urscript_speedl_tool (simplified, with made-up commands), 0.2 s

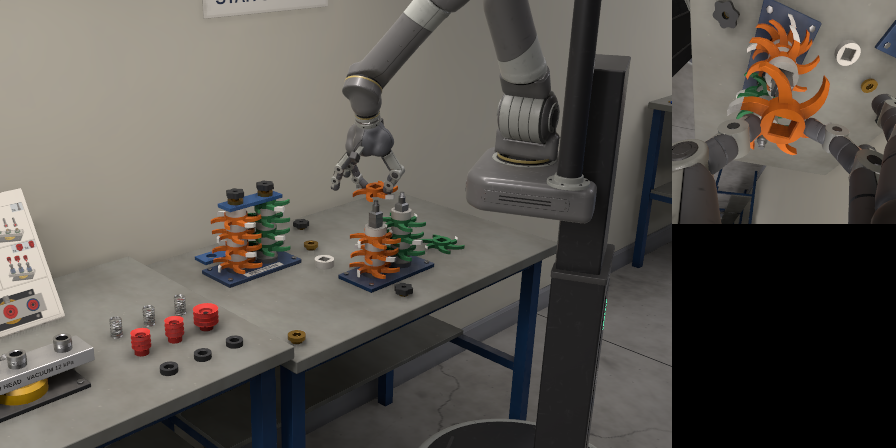R 100 647 2003, 12 95 29, -88 -3 47, 41, tips 0 -35 175, 30 95 176, 0 29 177, -30 95 176. Base. Camera 903, 0 35 94, 100 -1 0

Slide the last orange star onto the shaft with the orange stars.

speedl(in_tool([-0.002, 0.005, 0.035, 0.02, 0.00, 0.07]), a=5)
rq_move(211)
set_thumb([0.000, 0.000, 0.000])
set_index([0.000, 0.000, 0.000])
set_middle([0.000, 0.000, 0.000])
set_ring([0.000, 0.000, 0.000])
set_base([0.000, 0.000, 0.00])
